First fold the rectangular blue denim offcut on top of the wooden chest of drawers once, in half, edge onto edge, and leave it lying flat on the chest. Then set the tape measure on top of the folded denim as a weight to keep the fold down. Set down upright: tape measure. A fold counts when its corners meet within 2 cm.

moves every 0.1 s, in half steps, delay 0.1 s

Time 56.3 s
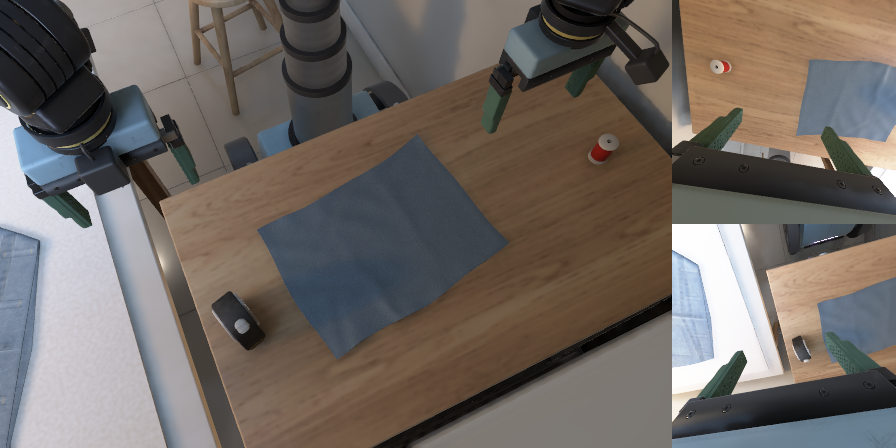C564 R442619311500600500591500541110e389595354 L554627342500600500409500459110e582599406

hold
R500504500 L500506500
R500518500e500518500 L500518500e500518500
R500534500e500536500 L500534500e500534500
R500548500e500544500 L500546500e500544500
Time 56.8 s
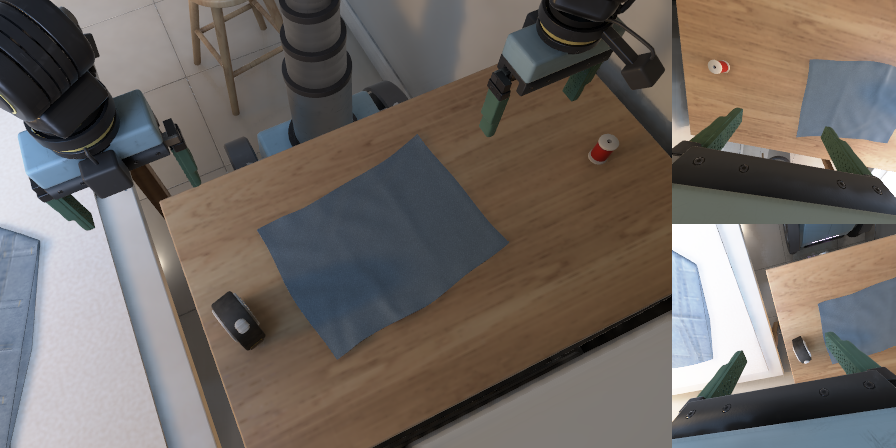C564 R442622311500600500591500541110e389596354 L554630342500600500409500459110e582601406

R500550500e497544501 L500550500e502546501
R500548500e497544501 L500550500e502546501
R500544500e500544500 L500544500e500544500
R500542500e500544500 L500540500e500544500
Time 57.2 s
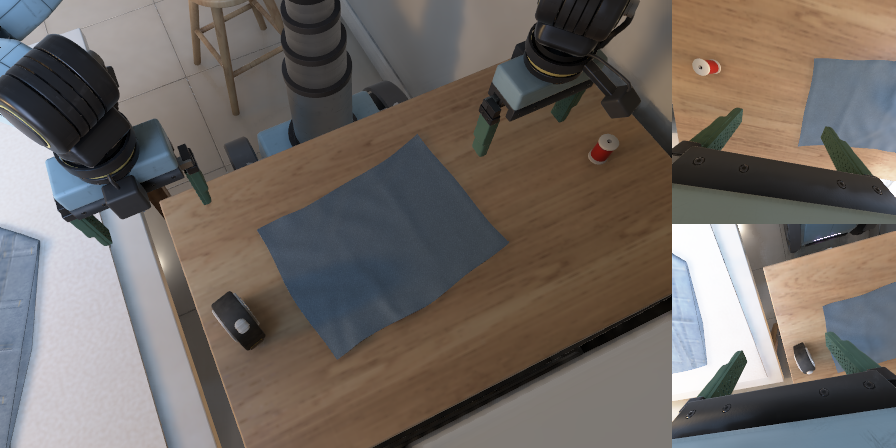C564 R442633311500600500591500541110e388606355 L554641342500600500409500459110e582611406

R500536500e503542499 L500534500e498540499
R500522500e503530497 L500522500e499528497
hold
hold
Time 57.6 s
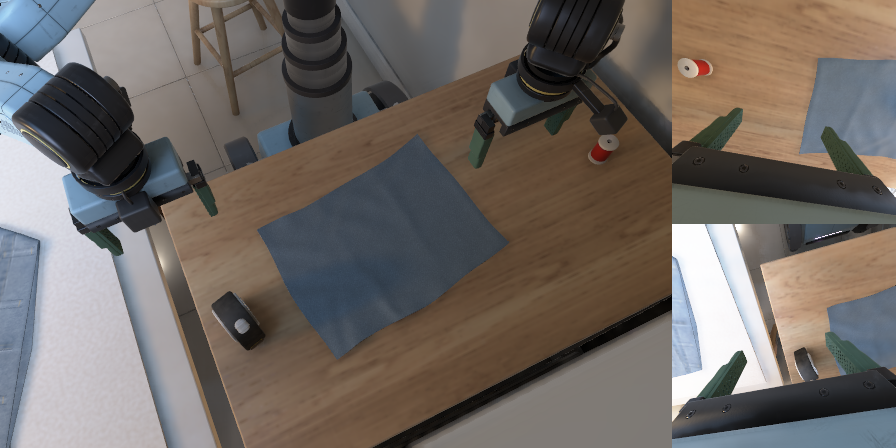C564 R442639311500600500591500541110e389615354 L554647342500600500409500459110e582619406

hold
hold
hold
R504500500500502500494 L499502497500502500494
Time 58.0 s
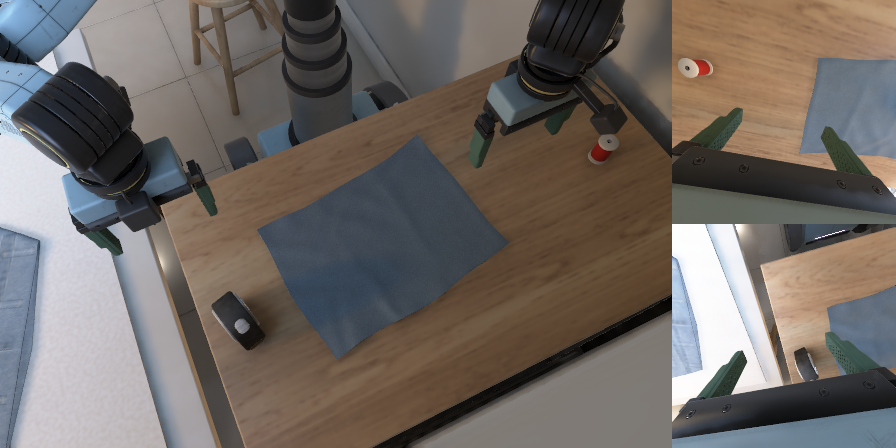C564 R442639311500600500591500541110e389615354 L554647342500600500409500459110e582619406

R512500498500504500488e506492496 L497502497500504500488e500490500
R521498496500508500500e512484492 L497502492500508500500
R529496493500512500494e517480490 L496502488500510500494e497482497
R539498490500514500500e525480487 L494504484500514500500e494476493
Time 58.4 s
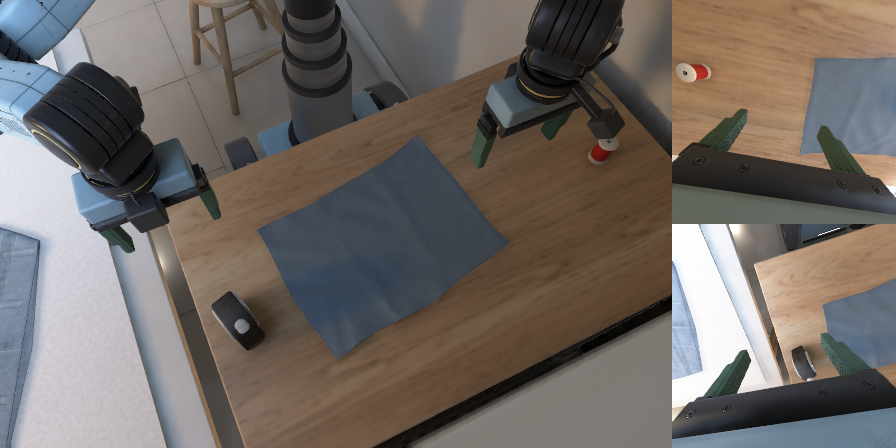C564 R445638311500600500593500537093e390613353 L554648341500600500407500463092e582618406

R544498488500518500494e530478484 L493502480500518500494e492470492
R549500486500520500500e534476482 L491506479500522500500
R554500485500522500494e537472483 L492506477500524500494e485478489
R558500481498526499500e544468483 L491506475500526500500
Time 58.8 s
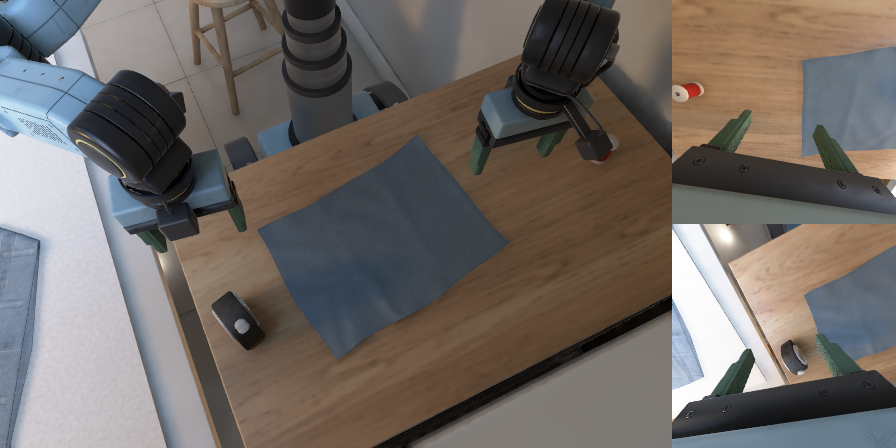C564 R455638308500600500597500523081e397608350 L552649337500600500403500477080e580613404

R559504479498528499494 L493508475500528500494
R558506474500530500500 L491510475500530500500
R559510473500532500493 L491512475500530500493
R556510474498532499500 L491512475498532499500
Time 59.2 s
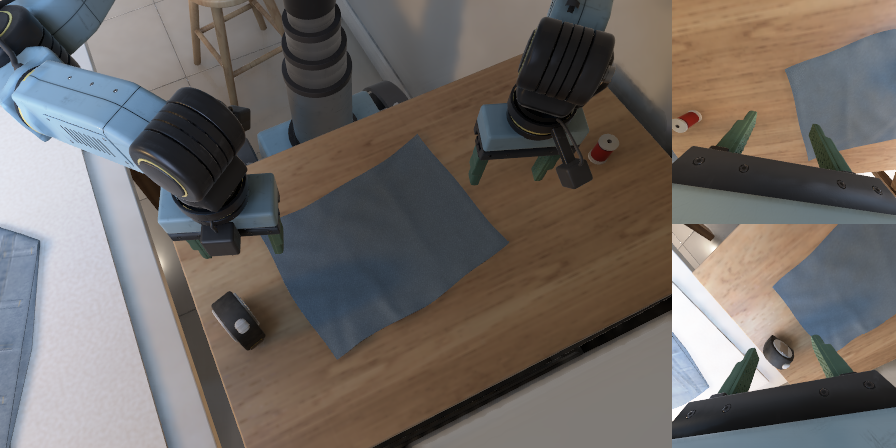C564 R468639303499600500600501501068e408604346 L550650331500600501400500499068e574610401

R552514474498534499494 L490512476498534499494
R548518472500534500500 L490514478500534500500
R546524472500534500494 L491516479500534500494
R545526471498534499500 L493516480500536500500
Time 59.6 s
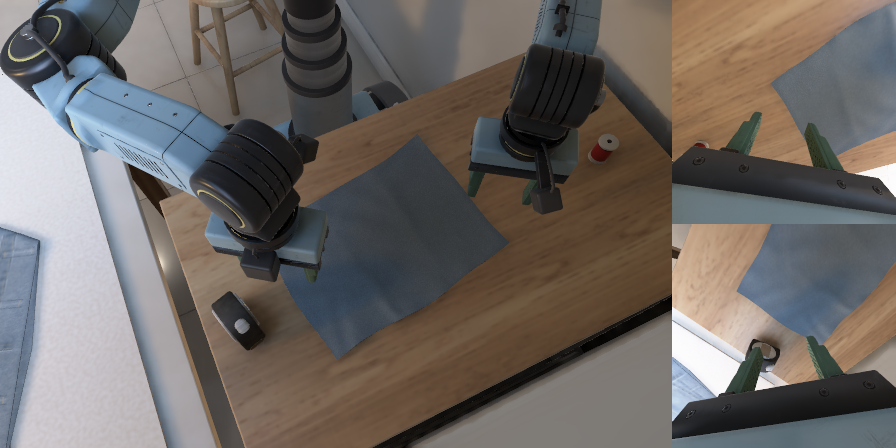C564 R479643297499600501597501476056e422604344 L548653326500600501403500524055e567609398

R541524474498534499494 L492514482500536500494
R534526475500536500500 L492514484498534499500
R528530475500534500496 L494514484498534499496
R524532478498532499500 L495516487500534500500
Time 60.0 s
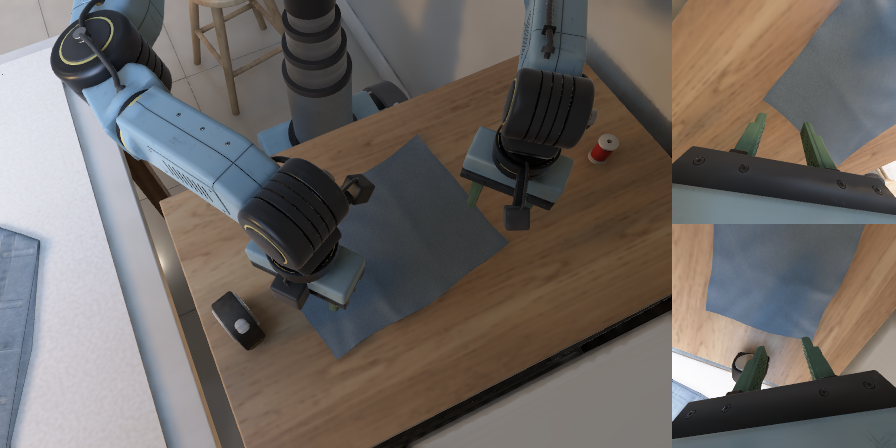C564 R487648291500600501587501451045e435605344 L547657322500600500413500549045e561609395

R522532479498532499500 L496514490500532500500
R518532484500530500500 L497514492500530500500
R516530487500528500500 L498516495500528500500
R511528489498526499500 L498516495500526500500
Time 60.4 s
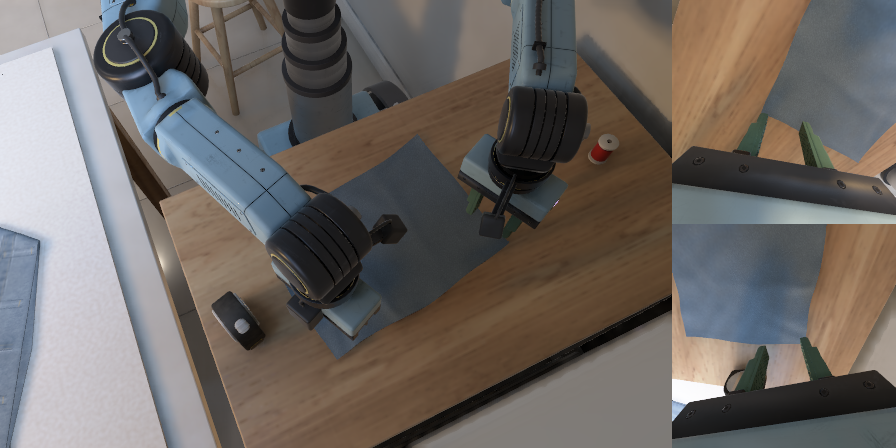C564 R492655287500600501573501432045e445607345 L546660320500600500427500569045e555609394

R508528492498524499500 L498514495500524500500
R505526493499522502500 L499512497500522500500
R502522494499520502500 L501512498500520500500
R503518497500516500500 L501510498500516500500
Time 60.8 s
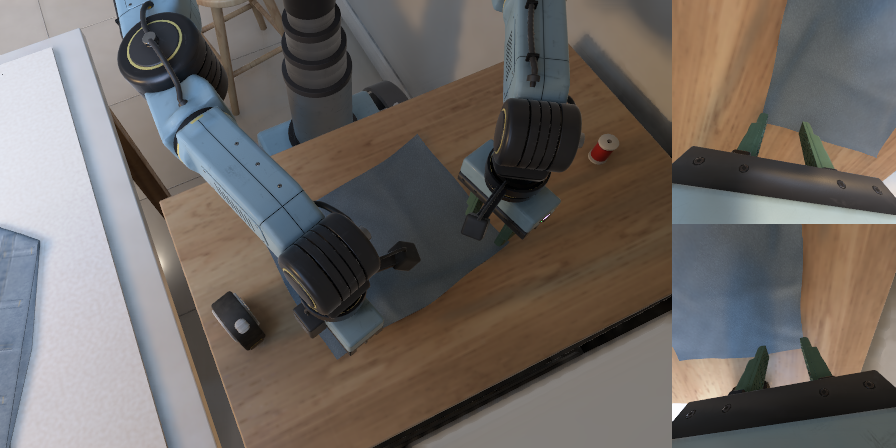C564 R493661286499600500560501420045e450609347 L545663319500600501441500580045e552610393

R499516497500512500500 L498508499500512500500
R500510500500508500500 L499504502500508500500
R502506501500506500500 L502502501500504500500
hold
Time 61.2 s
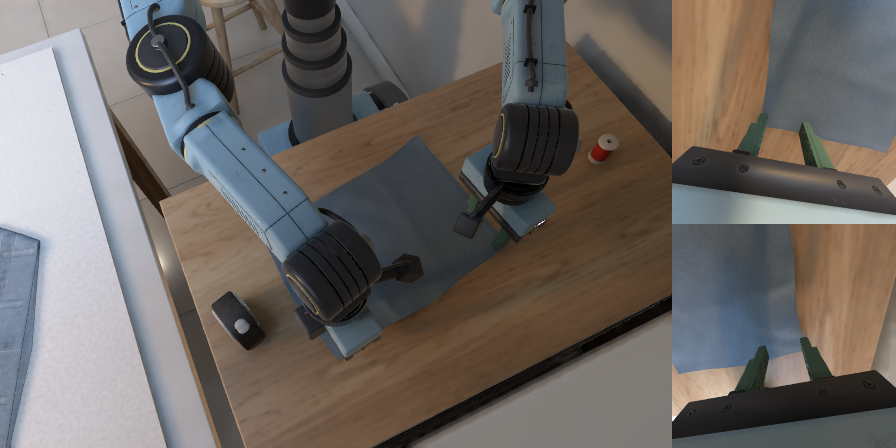C564 R493664285499600500553501415045e452611347 L546664319500600501448499585045e552611393

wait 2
L500500500
R500504500 L500504500
R499510502 L501508498
R499512502 L501510498
